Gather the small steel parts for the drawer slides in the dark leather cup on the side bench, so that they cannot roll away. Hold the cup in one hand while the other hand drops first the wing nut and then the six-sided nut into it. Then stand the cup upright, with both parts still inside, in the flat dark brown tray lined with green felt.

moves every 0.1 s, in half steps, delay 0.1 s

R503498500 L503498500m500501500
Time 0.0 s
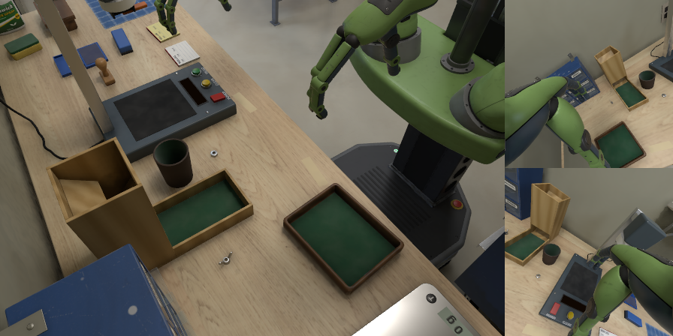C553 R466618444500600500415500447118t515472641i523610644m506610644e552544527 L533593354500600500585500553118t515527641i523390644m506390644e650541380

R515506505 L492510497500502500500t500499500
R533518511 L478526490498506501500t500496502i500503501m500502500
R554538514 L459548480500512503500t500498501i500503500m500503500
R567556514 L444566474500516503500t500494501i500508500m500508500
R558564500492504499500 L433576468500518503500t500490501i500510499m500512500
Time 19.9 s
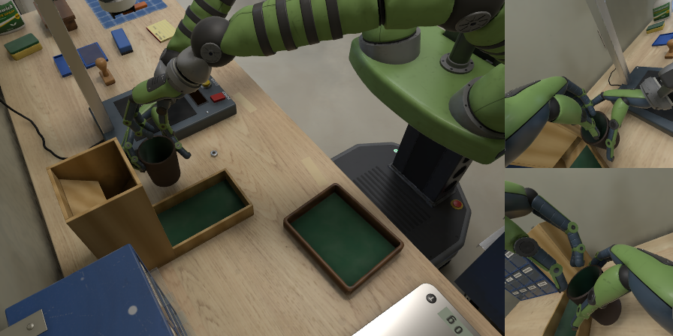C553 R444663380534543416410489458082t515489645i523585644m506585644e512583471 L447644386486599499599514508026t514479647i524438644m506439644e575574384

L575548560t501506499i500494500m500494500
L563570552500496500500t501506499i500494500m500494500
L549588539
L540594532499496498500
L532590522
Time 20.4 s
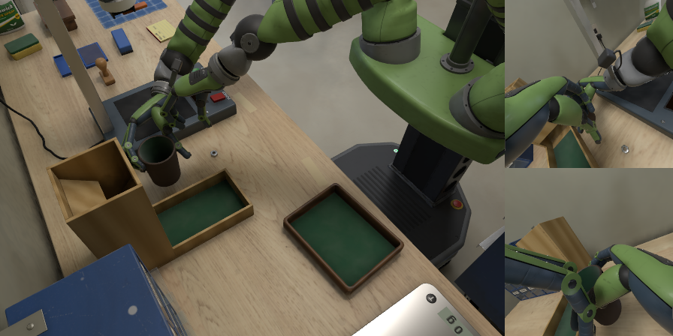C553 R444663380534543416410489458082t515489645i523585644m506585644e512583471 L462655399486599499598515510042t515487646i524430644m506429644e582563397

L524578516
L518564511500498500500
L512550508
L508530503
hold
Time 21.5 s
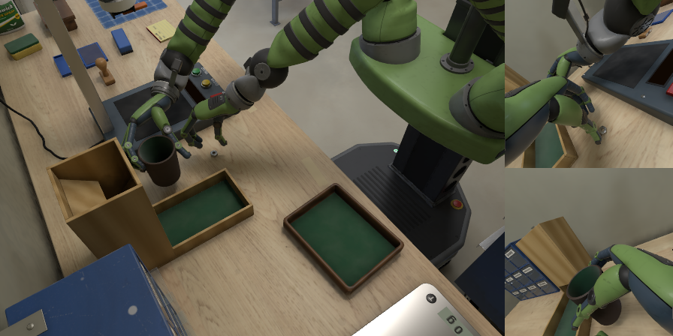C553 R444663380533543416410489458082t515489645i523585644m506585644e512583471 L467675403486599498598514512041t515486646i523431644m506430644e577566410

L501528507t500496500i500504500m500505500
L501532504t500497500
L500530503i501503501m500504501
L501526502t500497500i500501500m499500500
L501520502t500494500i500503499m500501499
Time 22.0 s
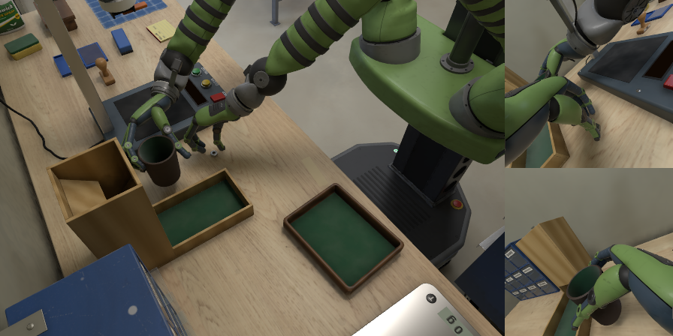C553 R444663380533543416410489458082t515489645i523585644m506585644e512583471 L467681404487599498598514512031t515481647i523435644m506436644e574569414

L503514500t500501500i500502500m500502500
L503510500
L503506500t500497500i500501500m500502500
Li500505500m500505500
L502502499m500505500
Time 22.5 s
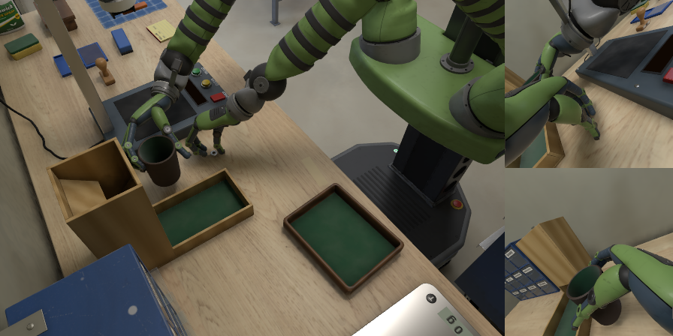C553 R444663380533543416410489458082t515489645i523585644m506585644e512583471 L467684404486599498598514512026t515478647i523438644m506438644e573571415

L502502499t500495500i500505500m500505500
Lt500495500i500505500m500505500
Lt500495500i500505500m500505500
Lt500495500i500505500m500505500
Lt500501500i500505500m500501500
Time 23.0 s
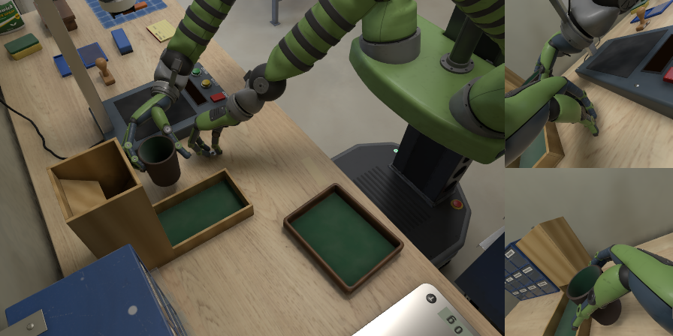C553 R444663380533543416410489458082t515489645i523585644m506585644e512583471 L467685404486599498598514512012t515473646i523446644m506446644e572571415

Lt500501500i500505500
Li500505500
Li500505500
Lt500496500i499501499m500502499
Lt501493500i499501498m500503499
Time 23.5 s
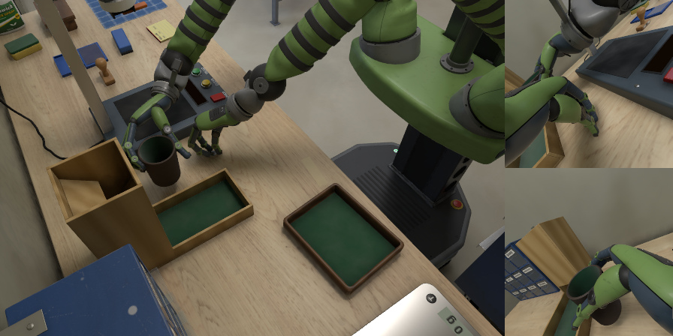C553 R444663380533543416410489458082t515489645i523585644m506585644e512583471 L467685404486599498598514512009t515474646i524453644m506446644e572571415

hold
L504498499t501493500i500502499m500503499
L503480497
L502456499t500494500m500504499
L498424494t500494500i499502500m500505498
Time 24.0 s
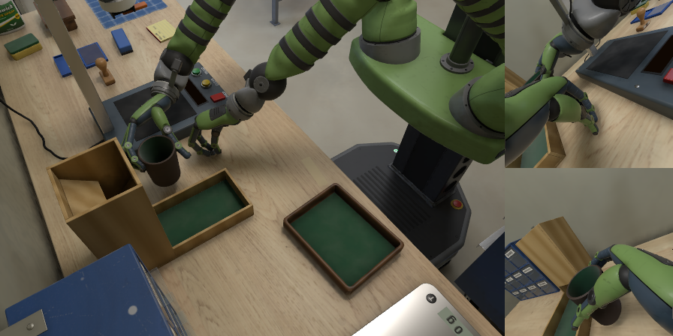C553 R444663380533543416410489458082t515489645i523585644m506585644e512583471 L467683404486599498598514512006t515471646i523453643m506446644e573571415

L494402490500502500500t500493500i499503500m500506498
L486388480i499503499m500505498e536470406
L478386474502504499500e530482400
L466386466e520498404
L458390460501504502500
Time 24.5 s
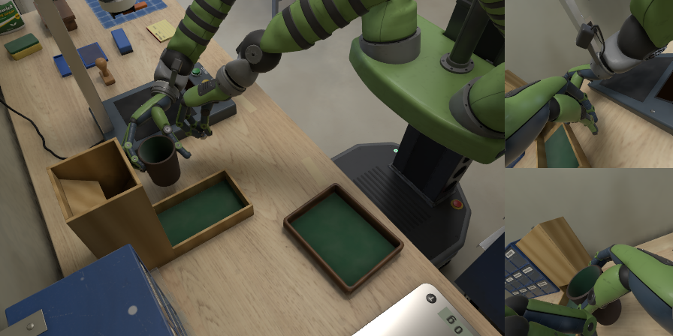C553 R444663380533543416410489458082t515489645i523585644m506585644e512583471 L463661400487599498599513511006t514471646i523454643m507447645e580564401

L449404449501504502500
L440422439
L434458435500504500500
L437490438
L451516452
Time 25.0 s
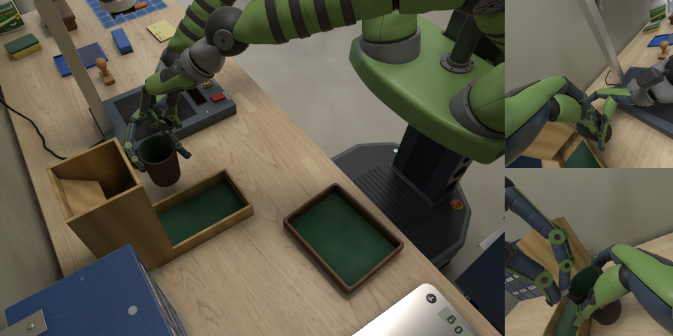C553 R444663380533543416410489459082t515489645i523585644m506585644e512583471 L450644388487599499599513508006t514471646i523454643m507446645e578571385

L467524465
L484518482
hold
hold
hold
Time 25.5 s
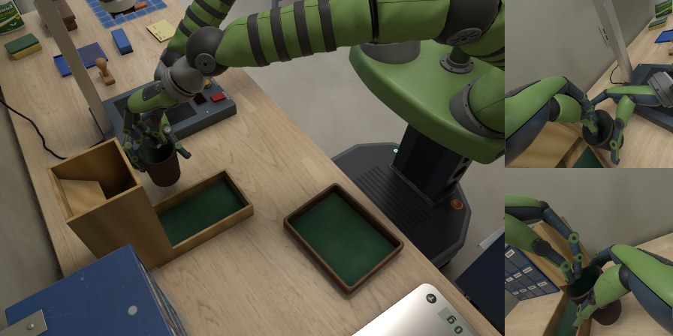C553 R444663380533543416410489458082t515489645i523585644m506585644e512583471 L443648382487599499599514508006t514471646i523454643m507446645e571580381

L500506500
L497514500t501494500m499504498
L497518500t501497500i500498499m499502498
L499516498t501503500i501491500m500497498
L500510497t500507500i501487501m500494499
L502506499t500508500i500489501m500494499
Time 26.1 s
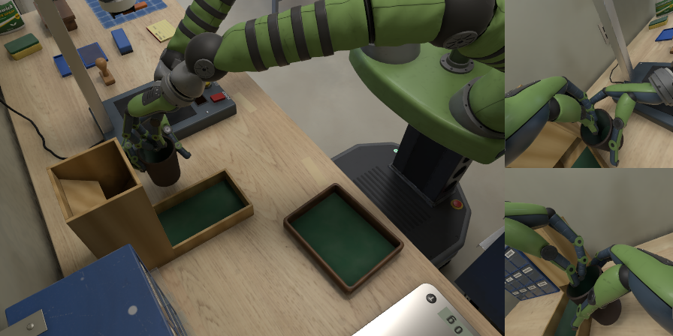C553 R444663380533543416410489458082t515489645i523585644m506585644e512583471 L443650382486599499599514508008t515471646i523451642m506445644e570582381

Lm500496500
Lt500503500
Lt500501500
L503498500
hold
L503494500
L506472500
L513446497
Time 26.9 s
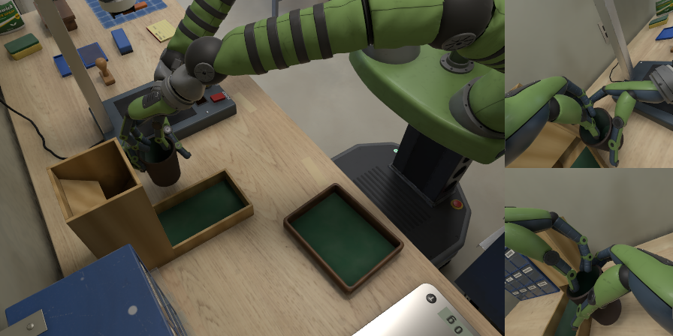C553 R444663380533543416410489458082t515489645i523585644m506585644e512583471 L442652381486599499599514508024t515478647i523440644m506440643e570582381

L537428482
R507496499 L564428464502498499500
R525492492 L589444447502494499500
R547488484 L602464441500492497500
R570484474 L610480435500492497500
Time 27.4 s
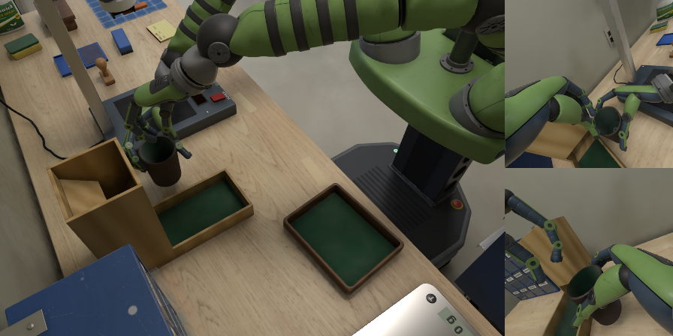C553 R445662380533543416410489458082t515489645i523585644m506585644e512582471 L452638376486599499599514509024t515478647i523440644m506440643e580572378

R586482466 L613486435500492497500t500503500i500497500m500497500
R598478461 L614486437502490496500t500506500i500494500m500494500
R605480457e550460481 L613486438502490496500t500503500i500497500m500497500
R611482458e553462479 L613484438502490496500t500506500i500494501m500494501
R613486456500498500500e553466476 L611486436500490497500t500503500i500497500m500497500
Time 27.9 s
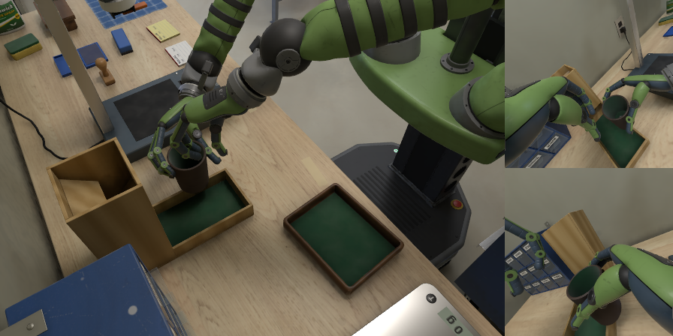C553 R464659372533542416410489459082t515489645i523585644m506585644e521573470 L477635361488599498598512516032t515483647i523435644m506435643e601558371

R614492458e550472476 L612484441500490497500t500508499i500492500m500492500
R612496459e550476473 L612482444502492496500t500503500i500498500m500498500
R612498462e552478471 L612482441502492496500t500507499i500494500m500494500
R611496463 L611484439500492494500t500503500i500498500m500498500
R611496463 L611486439499490496500t500508499i500493500m500493500
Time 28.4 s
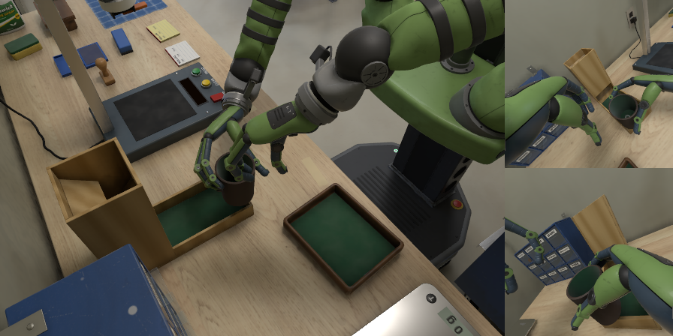C553 R489657362534542416410489458082t515489645i523585644m506585644e533566464 L502632347490600498597510523046t515490646i523429644m506428644e623550368

R611498460 L611486439500490497500t500503500i500498500m500498500
R611500460e562488465 L612486441500490497500t500507499i500493500m500494500
R611500458e567492461 L611486442502490496500t500510498i500490500m500490500
R610502459e570494461 L612486444502490496500t500515497i500485500m500485500
R607504462 L612488444502492496500t500512498i500488500m500488500
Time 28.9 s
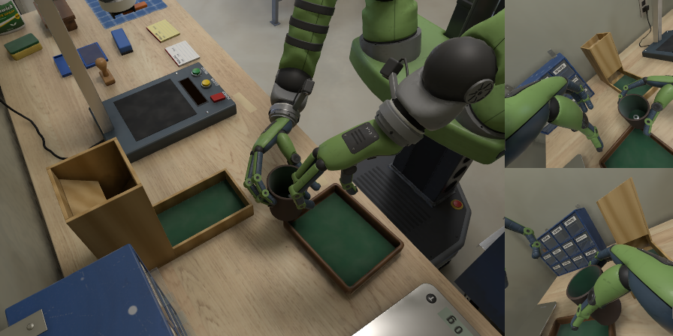C553 R514657352534542416410489458082t515489645i523585644m506585644e547562457 L527629332492600498595508531066t515500645i523419644m506419644e643546369

R599510465 L605488447500492497500
R589508466 L592488453500492497500
R573508472 L573488462500494497500
R556506479 L558492469500496497500
R531502490 L535494483
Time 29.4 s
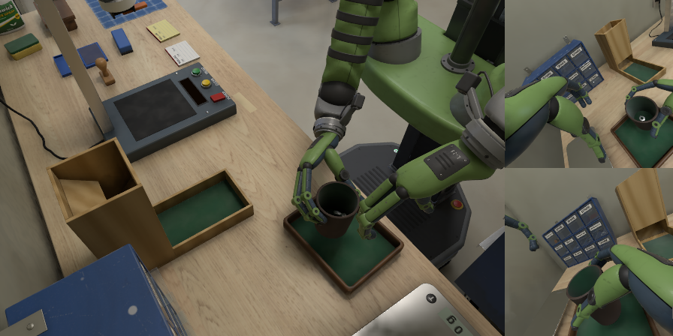C553 R536659344534543416410489458082t515489645i523585644m506585644e560562449 L550627320494600498593506537090t515511643i523407644m506407644e656544374

hold
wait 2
R503498503
hold
hold
L500498506
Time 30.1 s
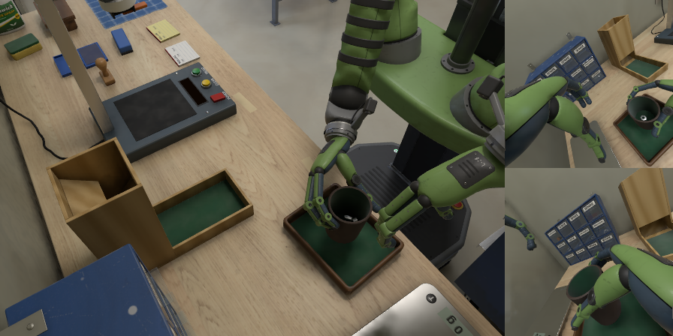C553 R540660342534543416410489458082t515489645i523585644m506585644e562563448 L554626318495600499593505537090t515511643i523407644m506407644e658543376

hold
hold
hold
R500508503
R500522503e503516482
R500534503
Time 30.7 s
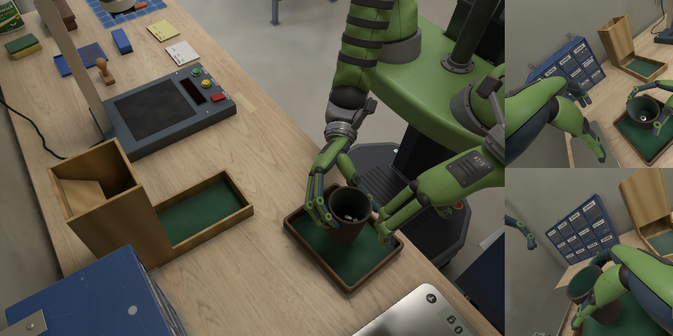C553 R539660342534543416410489458082t515489645i523585644m506585644e562563448 L554626318495600499593505537090t515511643i523407644m506407644e658543376

R501536502
R500534503
R500528503
R500520503
R500514503
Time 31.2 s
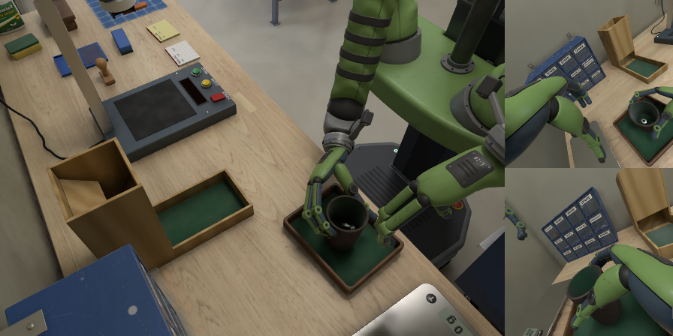C553 R539669342534543416410489458082t515489645i523585644m506585644e561568442 L554626318495600499593505537090t515511643i523407644m506407644e658543376

R500510503
R500508503t501508502i500494499m499496499
R503506503t500503501i500498500m500499500
R501506502t499499501i499500500m500501500
Rt499498499i499501500m500501500
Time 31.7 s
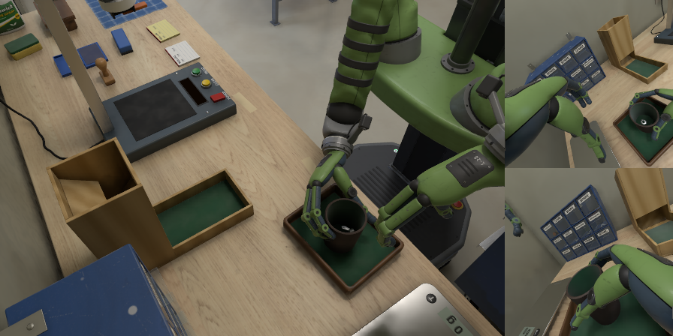C553 R539671342534542416410488458083t516488645i524586644m506586644e561570441 L554626318495600498593505537090t515511643i523407644m506407644e658543376

Ri500502500m500502500
Rt500496498i500503500m500503500
Rt500492499i500512500m500513500
Rt500487497i500517500m500517500
Ri500516500m500516500
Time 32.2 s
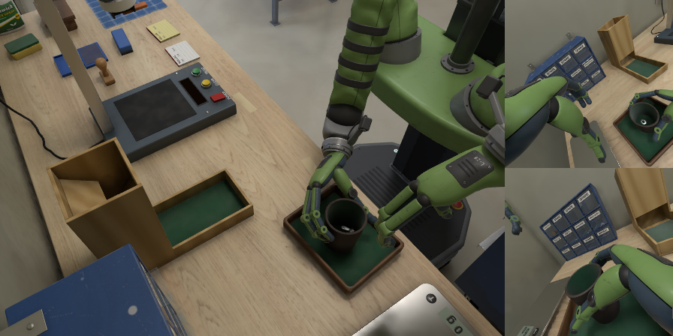C553 R539672342534543416410489458094t515483644i523592644m506592644e561571441 L554626318495600499593505537090t515511643i523407644m506407644e658543376

hold
R500498506t500499500
Rt500502501
Rt500502501
hold
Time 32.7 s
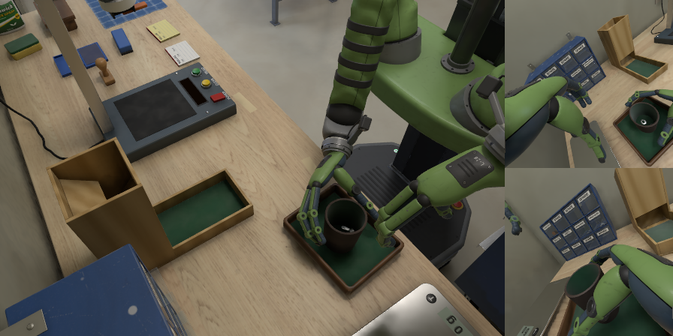C553 R539672342534543416410489458118t515474641i523607644m506607644e561570441 L554626318495600499593505537090t515511643i523407644m506407644e658543376

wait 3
R501496504
R500494506
R496490511
R490486525
R484478543e492476525
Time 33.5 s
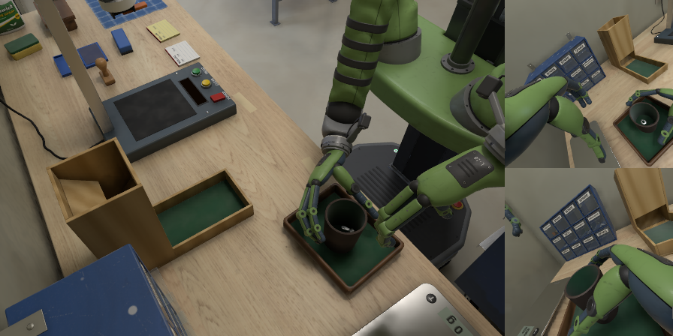C553 R539671343534543416410489458118t515475642i523607644m506608644e560570441 L554626318495600499593505537090t515511643i523407644m506407644e658543376

R476464565e487462543
R473448579e484448564
R469428584e481438585
R471414580e485432600
R475410569
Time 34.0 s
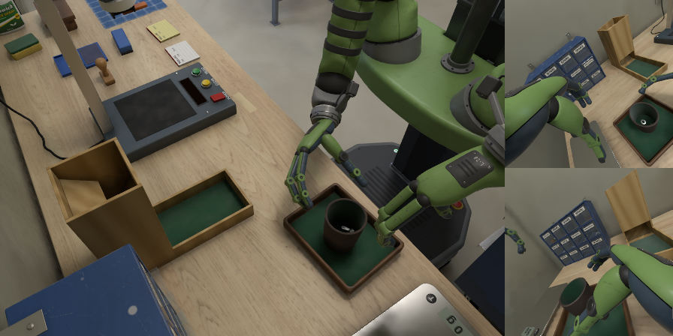C553 R533660358534542416410489458118t515475642i523607644m506608644e558560453 L554626318495600499593505537090t515511643i523407644m506407644e658543376

R481416555
R485428541
R488444529
R492466518
hold
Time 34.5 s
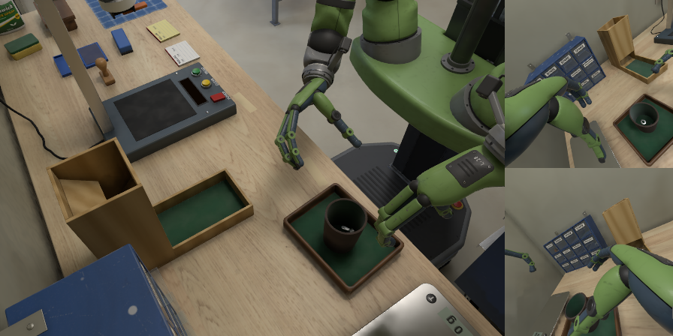C553 R529644368534543416410489458118t515475642i523607644m506608644e556548473 L554626318495600499593505537090t515511643i523407644m506407644e658543375

hold
hold
hold
hold
hold
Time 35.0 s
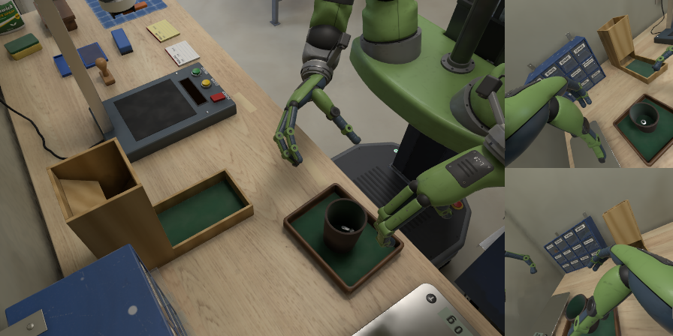C553 R529643369534543416410489458118t515475642i523607644m506608644e556548475 L554626318495600499593505537090t515511643i523407644m506407644e658543375

hold
hold
hold
hold
hold
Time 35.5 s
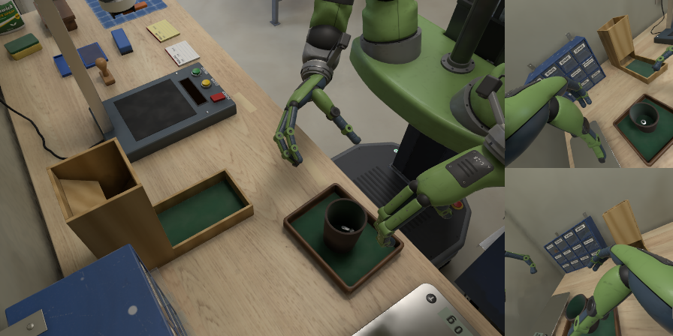C553 R529643369534543416410489458118t515475642i523607644m506608644e556548475 L554626318495600499593505537090t515511643i523407644m506407644e658543375

done
